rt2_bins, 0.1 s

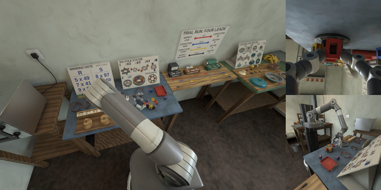R 578 23 61, 5 -78 -62, 100 7 -2, 25, tips 0 -26 175, 30 94 176, 0 22 177, -30 94 176. Base. Camera 16 142 870, 63 -13 -77, -20 -98 0

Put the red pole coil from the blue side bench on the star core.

0 128 126 128 128 128 128 239 128 128 128 128 128 128 128 128 128 128 128 128 128 128 128
